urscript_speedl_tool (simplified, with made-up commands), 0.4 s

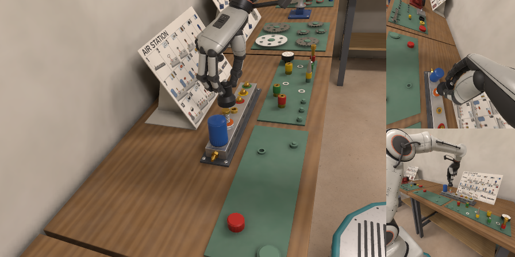R 33 423 776, 0 100 0, -85 0 -52, 26, tips 21 43 176, 34 90 178, 8 90 177, -14 60 79, -31 59 72. Base. Camera 598, -8 58 81, 99 13 0

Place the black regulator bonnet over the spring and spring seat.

speedl(in_tool([-0.008, 0.004, 0.039, -0.01, 0.01, -0.06]), a=5)
rq_move(233)
set_thumb([0.000, 0.000, 0.000])
set_index([-0.001, -0.003, -0.001])
set_middle([0.000, 0.000, 0.000])
set_ring([0.000, 0.000, 0.000])
set_little([0.000, 0.000, 0.000])
set_base([0.000, 0.000, 0.000])
